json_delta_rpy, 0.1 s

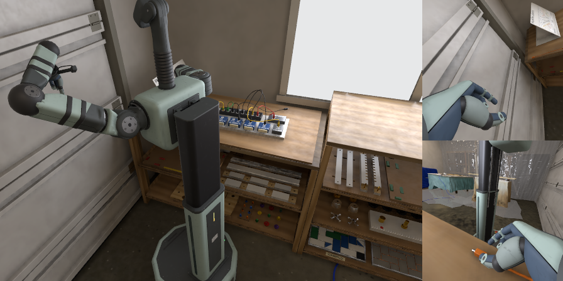R 292 -382 44, -62 -25 -74, -36 93 0, 12, tips 12 22 104, 13 57 105, 6 36 62, -8 34 56. L 435 245 502, 0 0 -100, -93 36 0, 11, tips 13 -23 105, 13 -56 105, 5 -36 62, -8 -34 55. Base. Camera -723 649 996, 53 -62 -58, -77 -64 -3

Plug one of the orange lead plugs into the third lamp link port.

{"right": {"position": {"x": -2.5, "y": -0.9, "z": -5.9}, "rotation": {"roll": -0.1, "pitch": 0.1, "yaw": -0.2}}}
